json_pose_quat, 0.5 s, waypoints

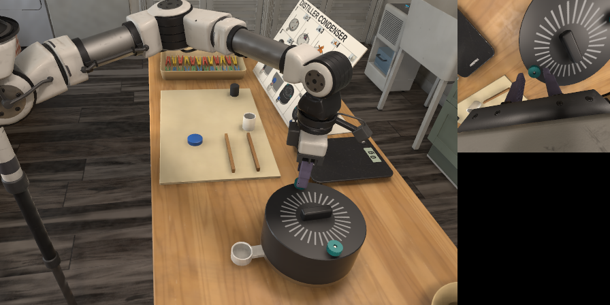R 802 -83 130, 0 0 -100, -30 -95 0, 38. Base. Camera 560 -615 632, 12 77 -63, 99 -12 5
{"arm": {"position": [0.802, -0.083, 0.130], "rotation": [0.000, -0.988, 0.153, -0.001], "gripper": 0.038}, "base": [0.000, 0.000, 0.000]}

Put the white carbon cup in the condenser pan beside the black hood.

{"arm": {"position": [0.788, 0.020, 0.161], "rotation": [0.000, -0.999, 0.039, 0.002], "gripper": 0.054}}
